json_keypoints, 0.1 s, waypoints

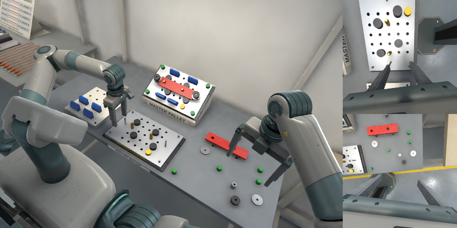R 402 -421 312, 0 0 -100, -25 -97 0, 128. L 456 174 109, 0 0 -100, -99 -12 0, 70. Base. Camera -45 -347 867, 64 31 -71, 52 -85 9
{"right": {"points": [401.5, -421.0, 432.3, 420.1, -349.6, 312.2, 383.5, -493.0, 312.5]}, "left": {"points": [455.5, 174.8, 229.3, 410.8, 169.0, 109.3, 500.4, 179.9, 109.3]}, "base": [0.0, 0.0, 0.000]}

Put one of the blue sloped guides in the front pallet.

{"right": {"points": [401.6, -420.5, 432.4, 420.2, -349.3, 312.2, 383.6, -492.7, 312.7]}, "left": {"points": [468.4, 243.3, 229.5, 433.5, 214.7, 109.5, 502.6, 272.8, 109.5]}, "base": [-0.4, 0.5, 0.000]}
